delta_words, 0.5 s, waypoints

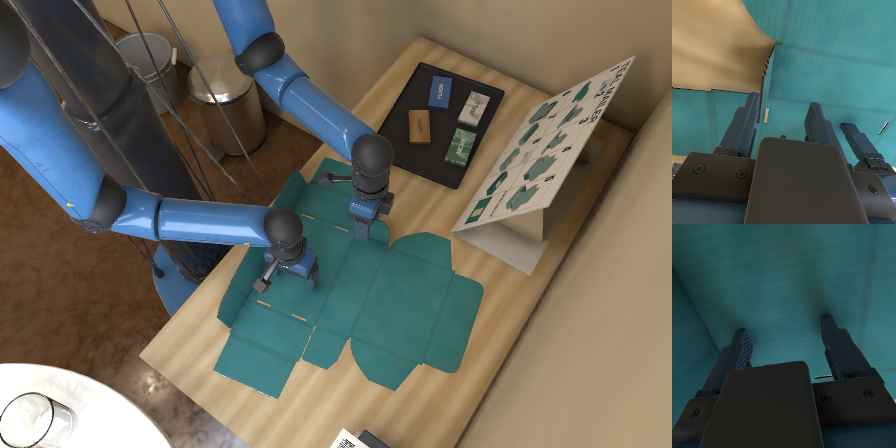R -135 1098 459, 0 100 0, 92 0 -39, 75. L 22 1023 544, -3 100 -8, -39 -9 -92, 50. Base. Camera 1912, -4 88 47, 100 4 0

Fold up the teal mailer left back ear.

R down 12 tipleft 1 open 1 L left 14 down 8 near 32 tipleft 1 close 1 B500500500
